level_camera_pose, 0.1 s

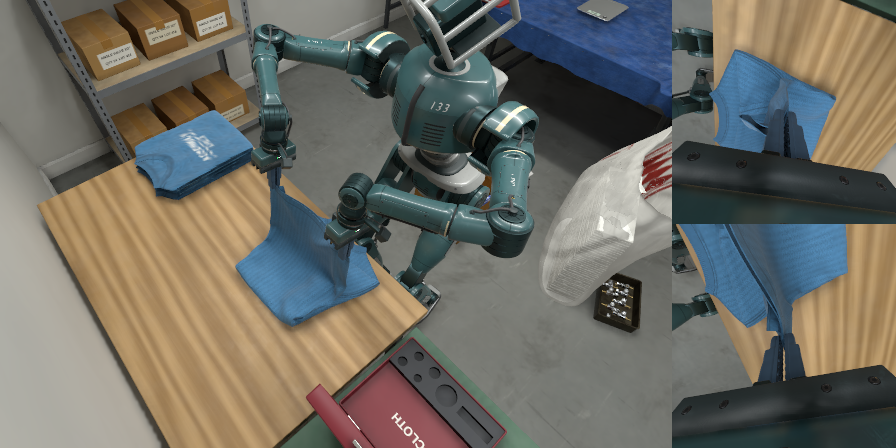R -171 866 801, -10 99 -10, -76 -14 -64, 5. L 21 869 569, -11 99 -9, -75 -14 -65, 4. Base. Camera 1871, 0 80 60, 100 0 0
R457717450490599490424486436005 L505717392489599491425486435004 B500500500

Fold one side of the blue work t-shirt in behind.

R457717450490599490424486436007 L505717392489599491425486435006 B548500500
